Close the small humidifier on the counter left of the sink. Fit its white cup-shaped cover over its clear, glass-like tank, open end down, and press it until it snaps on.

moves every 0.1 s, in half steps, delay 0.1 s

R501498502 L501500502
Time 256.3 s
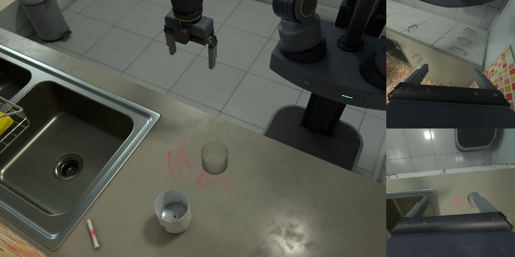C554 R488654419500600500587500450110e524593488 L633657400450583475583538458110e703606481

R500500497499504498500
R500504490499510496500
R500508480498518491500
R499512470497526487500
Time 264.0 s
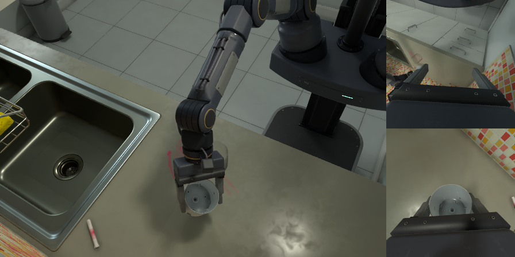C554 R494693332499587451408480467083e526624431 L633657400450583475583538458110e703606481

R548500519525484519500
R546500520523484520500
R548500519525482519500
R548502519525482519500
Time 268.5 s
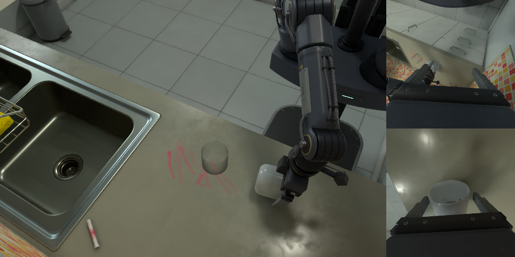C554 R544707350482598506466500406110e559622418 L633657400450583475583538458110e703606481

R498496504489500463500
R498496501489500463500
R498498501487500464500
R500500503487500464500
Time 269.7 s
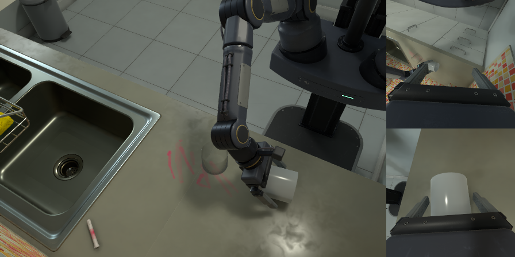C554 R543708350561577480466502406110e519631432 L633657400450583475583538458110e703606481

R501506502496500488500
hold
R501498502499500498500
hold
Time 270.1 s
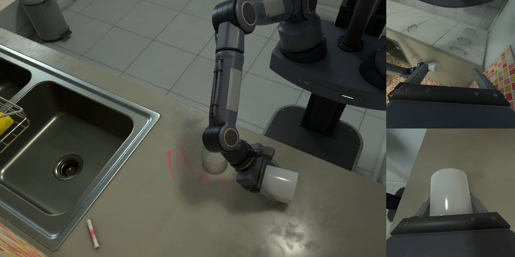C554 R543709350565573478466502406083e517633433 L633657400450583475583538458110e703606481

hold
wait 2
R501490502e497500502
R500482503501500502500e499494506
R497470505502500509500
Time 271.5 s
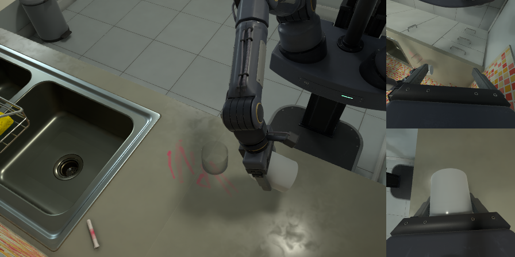C554 R536693353532594489469500405083e530616434 L633657400450583475583538458110e703606481

R466466519510496538500
R464468518510498538500
R460468521510498538500
R460472521510498535500
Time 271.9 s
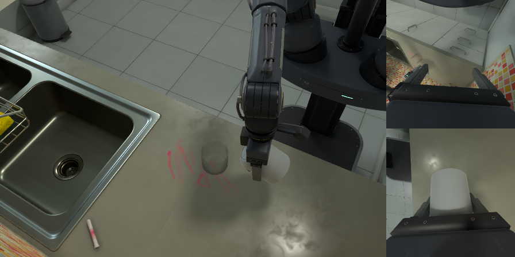C554 R527685357501600498472498404083e541609434 L633657400450583475583538458110e703606481

R459474522510498535500
R457474523511496537500
R457474523510496538500
R457476523508498537500
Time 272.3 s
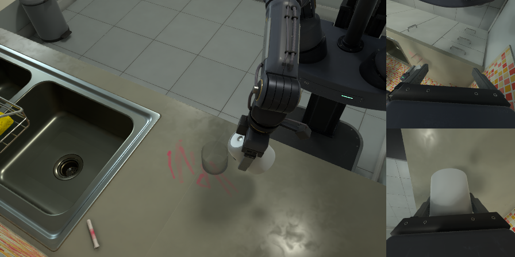C554 R519680362477597505474499403083e546606434 L633657400450583475583538458110e703606481

R456478525510498535500
R453480524511496537500
R454484523508496537500e517494499
R454486523508498537500
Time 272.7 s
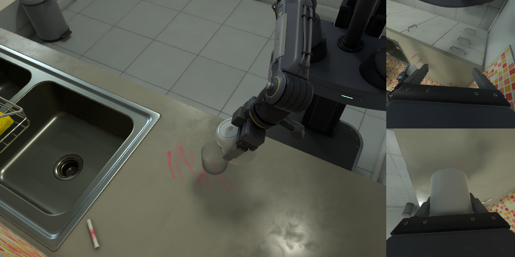C554 R508675367448584512477499403083e552604434 L633657400450583475583538458110e703606481

R454490526509498534500
R460500524508498527500
R466506522504498518500
R478510514502500509500
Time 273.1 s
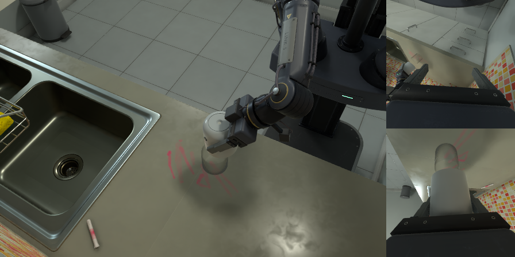C554 R499674371431571515479500402083e555604434 L633657400450583475583538458110e703606481

R491510507
R498508504500500500500
hold
hold
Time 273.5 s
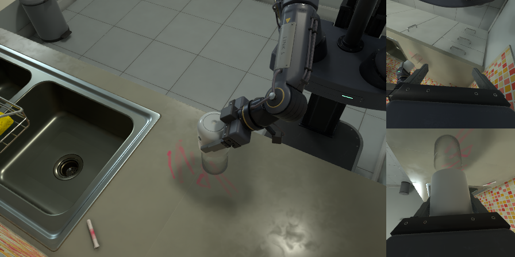C554 R496676373428568516479500402083e555604433 L633657400450583475583538458110e703606481

hold
R503514500
R502532499497500500500
R500536500
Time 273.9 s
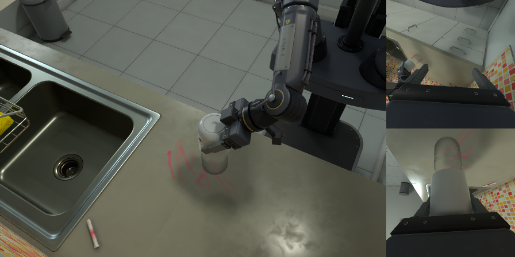C554 R496680373428568515479500402083e555605432 L633657400450583475583538458110e703606481

R501532502
R502532503
R500530503
R500534503
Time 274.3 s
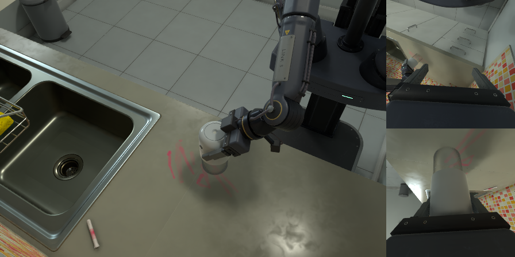C554 R496687373428568515479500402083e555608429 L633657400450583475583538458110e703606481

R500548503
R497564502
R493554501
R502538503
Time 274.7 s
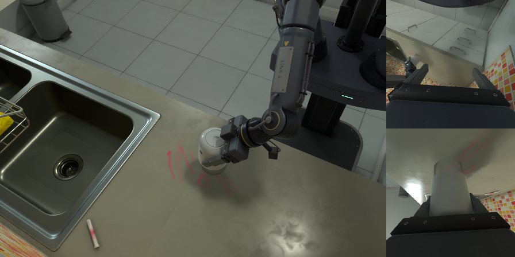C554 R496697373428568515479499402083e555612426 L633657400450583475583538458110e703606481

R502528503
R501522502
R501520502
R501518502
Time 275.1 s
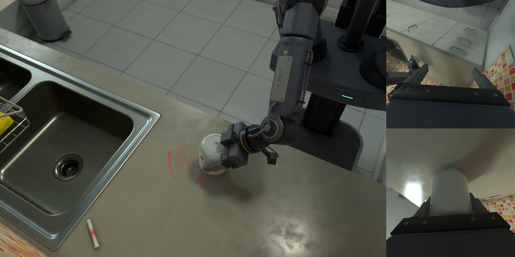C554 R496701373428568515479499402083e555614424 L633657400450583475583538458110e703606481

R501522502
R501524502
hold
R506520501
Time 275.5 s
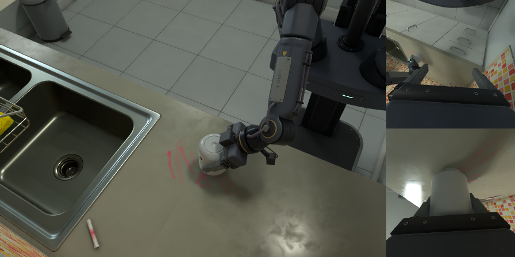C554 R496702373428568515479499402083e555615424 L633657400450583475583538458110e703606481

R506516501
R506504501
R506490501
R504480502
R500474503
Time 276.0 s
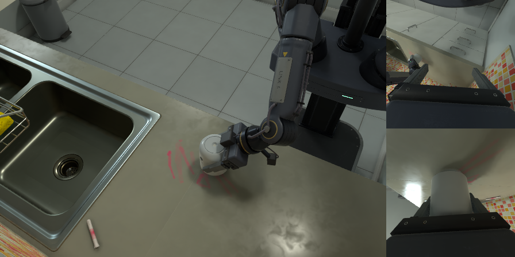C554 R496701372428568515479499402083e556614424 L633657400450583475583538458110e703606481

R500484503
hold
R501496502
hold
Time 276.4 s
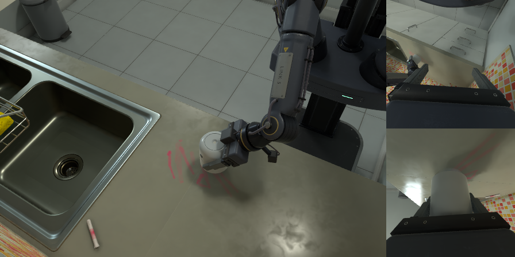C554 R497699372428568515479499402083e556613425 L633657400450583475583538458110e703606481

R500498503
R501508504
R502518503502500499500
R502516503
R500510503500500500528
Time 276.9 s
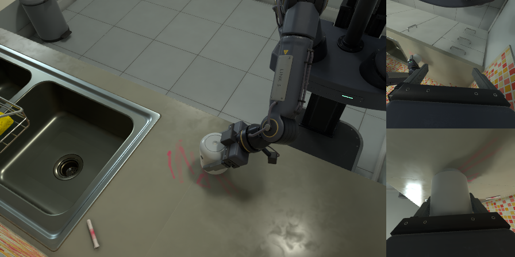C554 R497701373429569515479500402083e556614424 L633657400450583475583538458110e703606481

R500504503
hold
hold
hold
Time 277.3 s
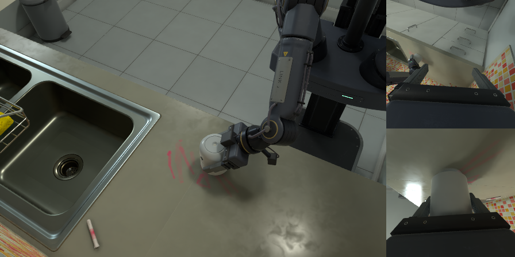C554 R497702373429568515479500402094e556615424 L633657400450583475583538458110e703606481

hold
R501498502
R510490500
R522476498
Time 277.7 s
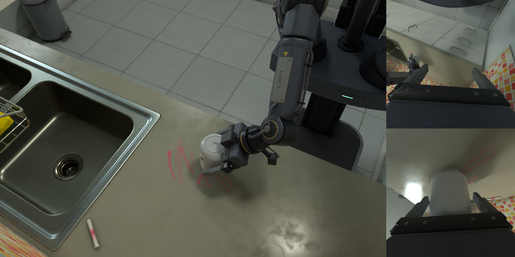C554 R497702373429568516479500402110e556615424 L633657400450583475583538458110e703606481

R538460496e510478515
R551446493
R549440492
R549438492
